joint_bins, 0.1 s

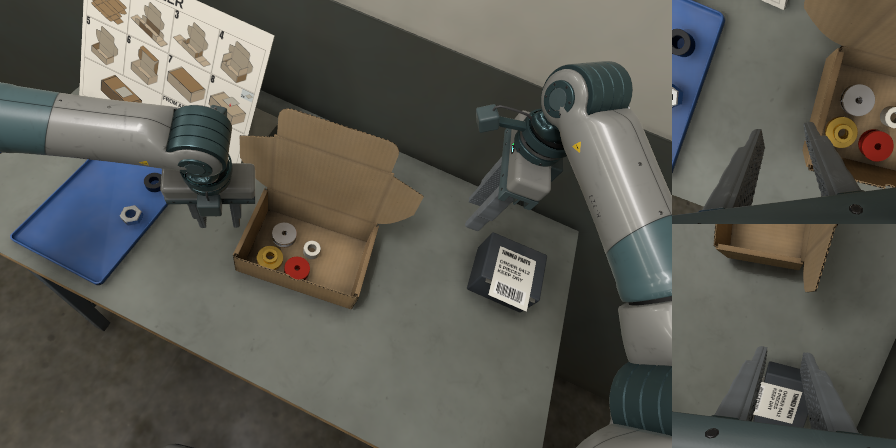R joints 96 47 -80 75 -87 103 -57, 693 -387 236, 0 5 -100, 100 -7 0, 39. L joints 92 19 -92 98 -97 89 -84, 623 32 116, 14 4 -99, 29 -96 0, 46. Torso joints 659. Camera 266 -156 806, 51 -2 -86, 20 -97 14

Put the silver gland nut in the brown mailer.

128 128 128 128 128 128 128 78 128 132 128 129 128 129 138 92 128
